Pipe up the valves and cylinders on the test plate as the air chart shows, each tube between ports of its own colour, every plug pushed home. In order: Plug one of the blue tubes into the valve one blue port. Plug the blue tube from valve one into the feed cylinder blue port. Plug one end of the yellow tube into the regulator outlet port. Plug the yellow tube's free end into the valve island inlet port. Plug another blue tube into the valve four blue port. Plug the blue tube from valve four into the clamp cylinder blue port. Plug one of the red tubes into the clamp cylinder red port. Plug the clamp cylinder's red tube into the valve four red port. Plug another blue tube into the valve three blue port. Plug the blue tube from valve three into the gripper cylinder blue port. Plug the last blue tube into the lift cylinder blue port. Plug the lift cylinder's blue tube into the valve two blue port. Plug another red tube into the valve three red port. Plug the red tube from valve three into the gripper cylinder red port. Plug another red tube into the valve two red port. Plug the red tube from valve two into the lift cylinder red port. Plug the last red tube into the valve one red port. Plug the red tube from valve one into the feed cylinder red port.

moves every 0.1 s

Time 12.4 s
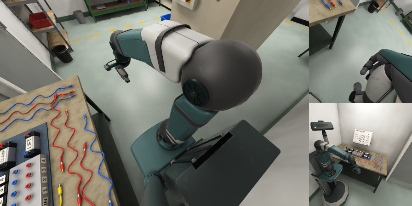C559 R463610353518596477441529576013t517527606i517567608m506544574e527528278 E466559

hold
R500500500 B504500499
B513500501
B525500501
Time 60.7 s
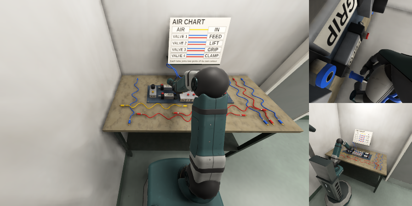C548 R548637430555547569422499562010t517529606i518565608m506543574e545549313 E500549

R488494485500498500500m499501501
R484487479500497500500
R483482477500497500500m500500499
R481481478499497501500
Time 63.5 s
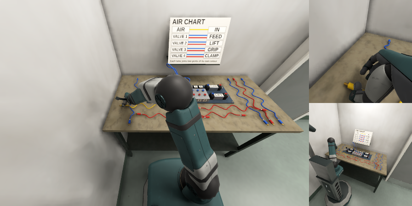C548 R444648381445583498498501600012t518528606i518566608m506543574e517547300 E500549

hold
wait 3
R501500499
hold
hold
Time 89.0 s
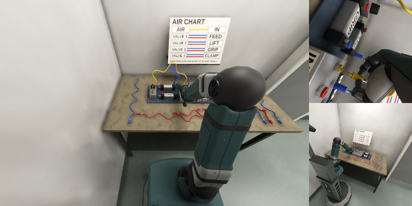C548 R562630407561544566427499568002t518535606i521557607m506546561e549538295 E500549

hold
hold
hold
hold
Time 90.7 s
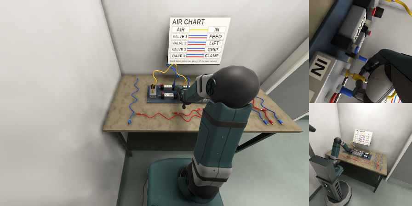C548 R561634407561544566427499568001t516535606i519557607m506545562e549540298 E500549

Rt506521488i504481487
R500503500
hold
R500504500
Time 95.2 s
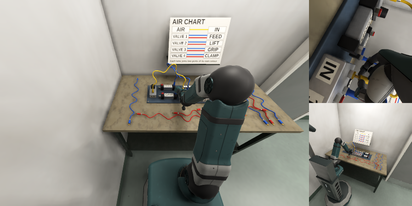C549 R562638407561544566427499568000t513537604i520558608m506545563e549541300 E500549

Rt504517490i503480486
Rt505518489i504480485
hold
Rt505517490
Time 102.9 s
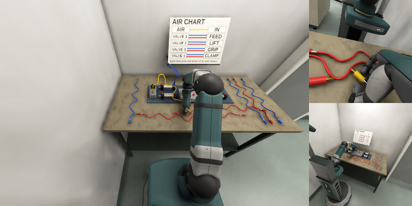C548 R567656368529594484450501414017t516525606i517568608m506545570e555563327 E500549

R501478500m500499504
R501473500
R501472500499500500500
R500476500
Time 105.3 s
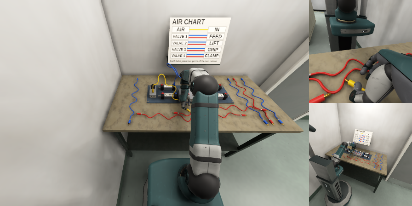C548 R565648370542584467434504425011t517528606i518566607m506543574e553567330 E500549

R501505498
R501506498
hold
hold
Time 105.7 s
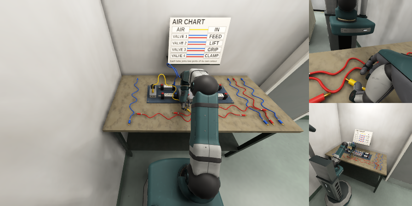C548 R565649369542584467434503425011t517528606i518566607m506543574e553567330 E500549

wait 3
R501500500
hold
R501500500500500500500
hold
hold
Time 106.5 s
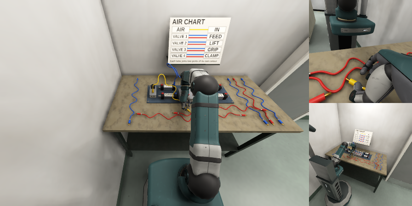C548 R566649369542585467434503425011t517528606i518566607m506543574e553567330 E500549

R501509498500501500500
R503516497
R503518497500501500500
R502513498500501500500
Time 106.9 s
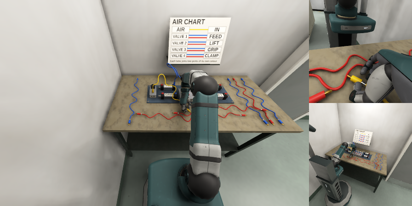C548 R567654368542584466433503426011t517528606i518566607m506543574e554569331 E500549

R501508499
hold
hold
hold
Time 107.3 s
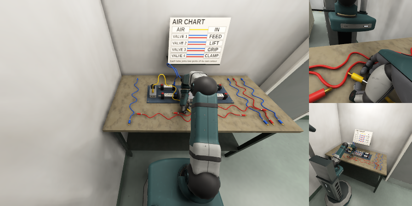C548 R567656368542584466433503426011t517528606i518566607m506543574e554569332 E500549

Rt500505500i500496500
hold
Ri500495500
Rt500502500i500495500
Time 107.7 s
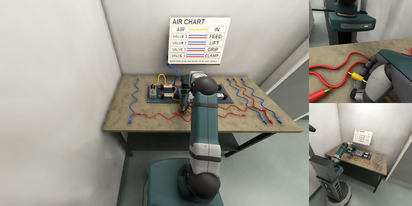C548 R567656368542584466433504426006t518532606i518562607m506543574e554569332 E500549

Ri500495500
Rt500502500i500495500
Rt501502498i501496498m500500499
Rt501511493i502489493m500500497
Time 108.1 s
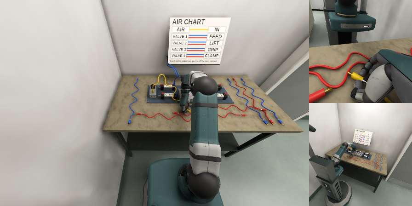C548 R567656368542584466433504426003t517533607i518558608m506543574e554569332 E500549

Rt503519488i504483488
Rt503522488i505480487m500500497
Rm500500497
Rt503521488m500500497
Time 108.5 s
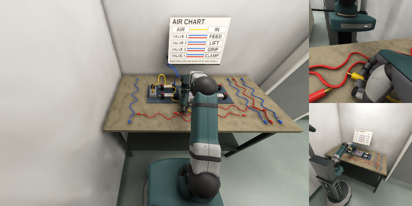C548 R567656368542584466433504426000t518535605i518557607m506543571e554569332 E500549

Ri505480485m500500497
Rm500500497
hold
Rm500500497
R500498500
R500492500
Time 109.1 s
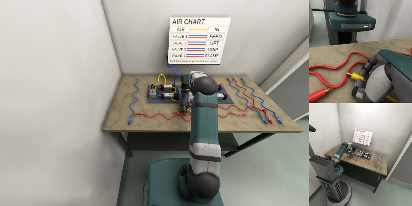C548 R567656368542584466433504426000t517535606i518557608m506544565e554569332 E500549

R500484500m500501498
R500478499
R500476500
R500478500
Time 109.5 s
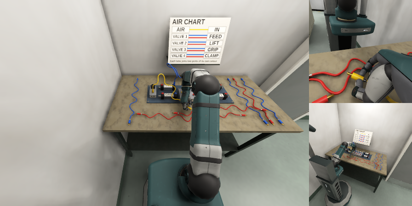C548 R567650368542584466433504426000t517535606i518557608m506544563e554566329 E500549

R500483500
R500491500
hold
hold
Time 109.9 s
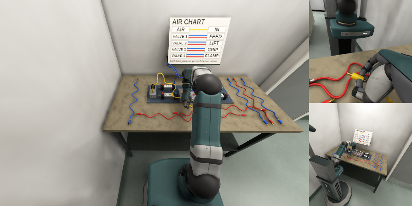C548 R567644368542584466433504426001t517535606i518557608m506545563e554564328 E500549

R499500500
hold
hold
R499500500
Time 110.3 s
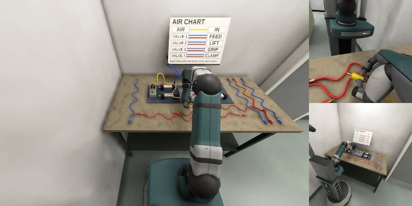C548 R567644368542584466433504426001t517535606i518557608m506545563e554564328 E500549

hold
hold
R500500500500500500500
hold
R498494500504501498500
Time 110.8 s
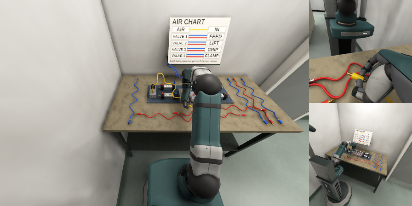C548 R567644368542584466433504426001t517535606i518557608m506545563e554564328 E500549

R495486501511503495500
R492484503520505492500
R490489506527508490500
R490494510531511490500
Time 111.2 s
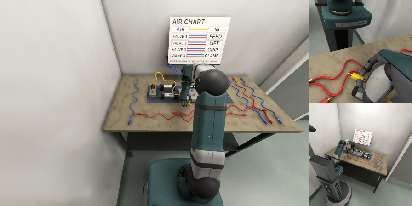C548 R564639370549586484429528435000t517536606i518557608m506545563e551553318 E500549

R491496512532513491500
R493496514533515494500
R495495516533516496500
R496493518533516498500
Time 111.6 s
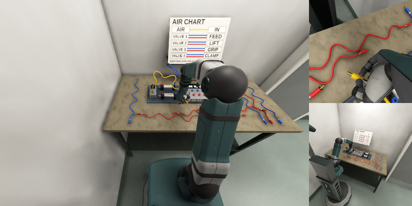C548 R560638377557581512424558471000t517536606i518557608m506545563e549542302 E500549

R496492520533516500500
R495490520533516502500
R495489521533516504500
R495489521533515506500
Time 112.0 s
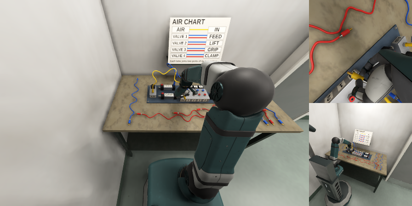C548 R559633386561572534421559517000t517536606i518557608m506545563e548536289 E500549

R496489522533514508500
R496489522533513509500
R497489522533512510500
R500492523532510511500
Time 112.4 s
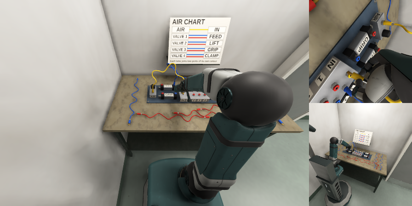C548 R558628396561560552422532554000t517536606i518557607m506545563e548534283 E500549

R503496525531509511500
R506503523524507509500
R508509518515505505500
R507509511507502502500
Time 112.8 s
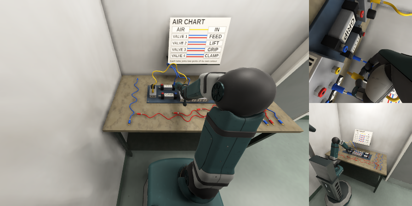C548 R560628405560548564427501568000t517536606i519557607m506545563e549537291 E500549

R504505505
hold
R501501500500500500500
hold
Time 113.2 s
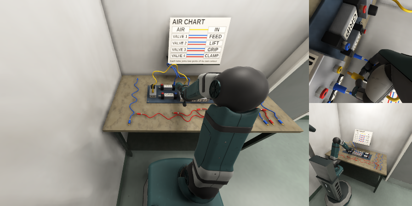C548 R561629407560547564427499569000t517536606i518557607m506545563e549538293 E500549

R501504500
R501508500
R502511499
R501511499500500500500
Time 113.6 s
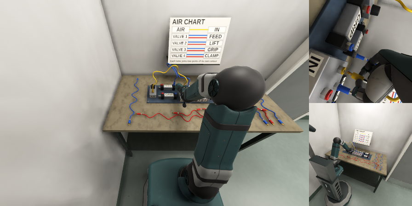C548 R562632406561547564428499569000t517536606i518557608m506545563e549539295 E500549

R500509499
R499507500
R499504499
R499503499
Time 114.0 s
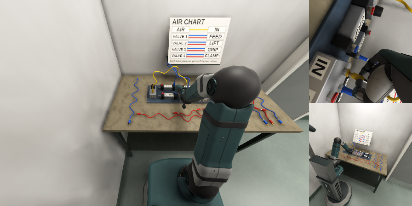C548 R562635406561547564427499569000t517536606i518557608m506545563e549539297 E500549

hold
hold
hold
Rt504520486i504480486
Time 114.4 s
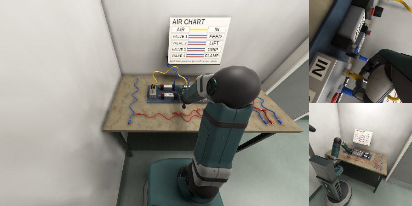C548 R561635406561547564427499569000t517536606i518557608m506545563e549539297 E500549

R500504500
R500509500
R501512499
R501514498
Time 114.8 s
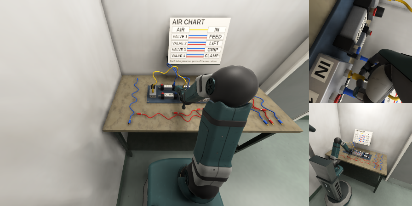C548 R561636407561546565427499569000t516536605i519558608m506545563e549540299 E500549

R501515499
hold
hold
hold
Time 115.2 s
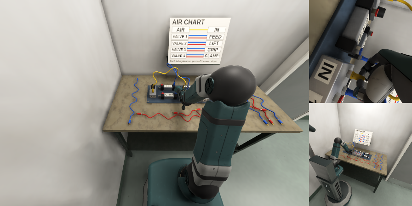C548 R561637407560546565428498569000t515536605i519558608m506545563e549541300 E500549

R501504500
R500499500
R500498500
hold
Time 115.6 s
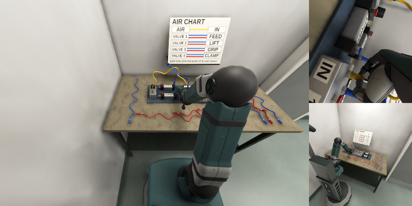C548 R561637406560547564427499569000t517536605i519557608m506545563e549540298 E500549

hold
R500499500
Rt503516491i503484490
Rt501506497i501494497
Rt500499500i500501500
Rt500497500i500503500
Rt500495500i500505500
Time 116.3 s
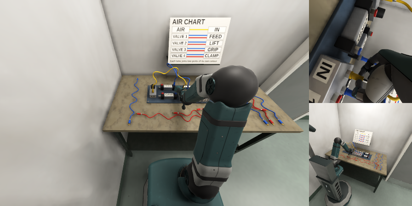C548 R561637406560547564427499569003t517534606i519559608m506545563e549540298 E500549

Rt500492501i499507499m500499505
R501500500i499506500m500500506
Rt501498501i499503500m500500506
Rt501501500m500500506
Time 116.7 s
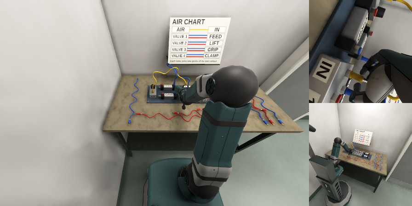C548 R561636406561547564427499569013t517527607i518566608m506544568e549540298 E500549

R500501500i500499500m500499505
hold
Rt500501500m500500502
hold
hold
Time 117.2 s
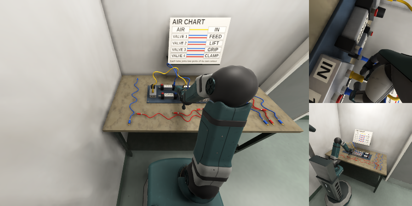C548 R561637406561547564427499569010t518529607i518565608m507543574e549540299 E500549

R493498493500499500500t500499500i500501500
R487494486500497500500m499500501
R482487480500496500500
R480482479499496500500
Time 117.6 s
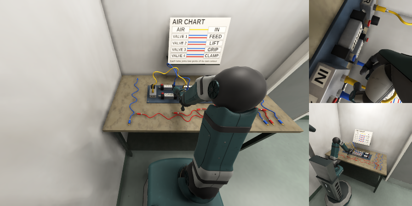C548 R557634401559547566425499567012t518528607i518566608m506543574e548538293 E500549

R479480478498497503500
R480482477495499507500m501500500
R479488477489503515500
R478493477484508522500
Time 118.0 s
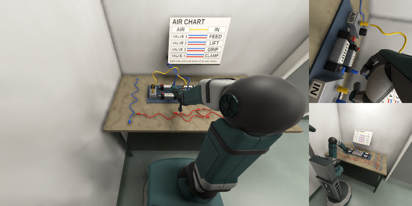C548 R547627391551561560426495567012t518528607i518566608m506543574e547533279 E500549

R477498478481511525500
R477500480480514525500
R476502483479516525500
R475503484479518523500
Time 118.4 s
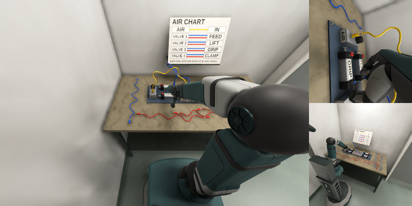C548 R539628382536587535441492580012t518528607i518566608m507543574e546532271 E500549

R475504485479519521500
R474505486479521520500
R474506486479522518500
R473506486479523516500
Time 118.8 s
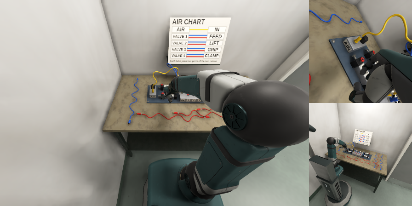C548 R528631375514599499467505594012t518528607i518566608m507543574e545532274 E500549

R472506487479525514500
R471506487479526512500
R470507487479527509500
R470507487479527507500
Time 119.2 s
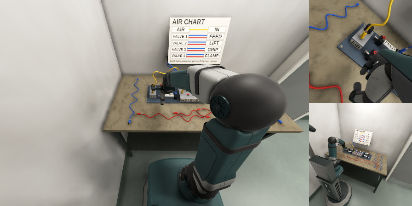C548 R514634367488593466503535594012t518528607i518566608m507543574e543534281 E500549

R469507487479528504500
R468507487480529501500
R467507486481529498500
R467506486481529495500
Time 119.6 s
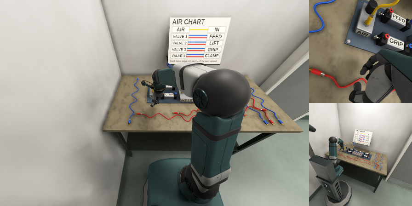C548 R501636361470581450538558572012t518528607i518566608m507543574e537537289 E500549

R466506487482529492500
R466506487484529489500
R466506487485529486500
R467505487487528483500
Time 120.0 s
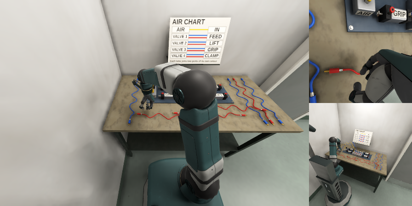C548 R486638355461575446571561535012t518528607i518566608m507543574e528542298 E500549

R466505488489526481500
R466505488491525478500
R467505488493524476500
R468506489495522474500
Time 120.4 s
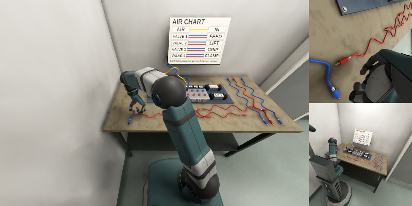C548 R473640350466580450591541504012t518528607i518566608m507543574e515552306 E500549

R468508489497520473500
R470512490499518473500
R479516492501512480500
R488517495501507488500
